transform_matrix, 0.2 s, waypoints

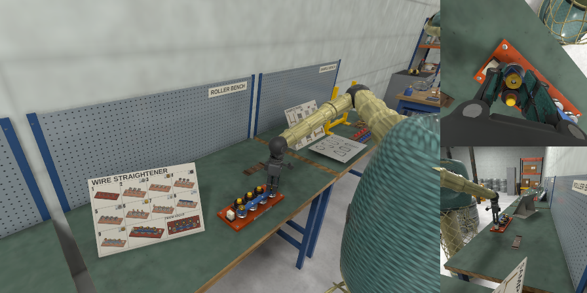R 494 -368 87, 0 -1 -100, -9 100 -1, 37. Base. Camera 290 603 808, 41 -79 -46, -88 -47 2
matrix: -0.996 -0.090 -0.005 0.494 -0.090 0.996 -0.008 -0.368 0.006 -0.007 -1.000 0.087; gripper: 0.037
base: 0.000 0.000 0.000

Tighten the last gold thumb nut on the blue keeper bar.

matrix: -0.888 -0.461 -0.008 0.494 -0.461 0.888 0.000 -0.368 0.007 0.004 -1.000 0.087
